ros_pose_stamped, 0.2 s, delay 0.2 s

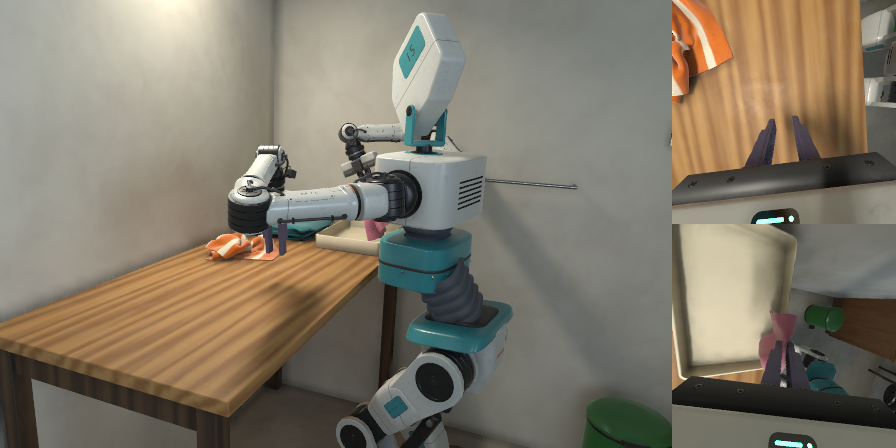R 366 -283 964, -43 -9 -90, -88 -18 44, 9. L 386 223 899, 3 -14 -99, -98 -21 0, 30. Base. Camera -491 1243 1290, 54 -81 -23, -83 -56 4
right_pose: {position: {x: 0.3659, y: -0.2832, z: 0.9642}, orientation: {x: 0.756, y: -0.614, z: -0.144, w: 0.176}}
right_gripper: {position: 0.0087}
left_pose: {position: {x: 0.3855, y: 0.2230, z: 0.8986}, orientation: {x: 0.776, y: -0.627, z: 0.056, w: 0.043}}
left_gripper: {position: 0.0301}
base: {forward: 0.0000, left: 0.0000, turn_left: 0.000}

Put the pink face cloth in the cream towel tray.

right_pose: {position: {x: 0.3648, y: -0.2895, z: 0.9376}, orientation: {x: 0.760, y: -0.610, z: -0.140, w: 0.174}}
right_gripper: {position: 0.0048}
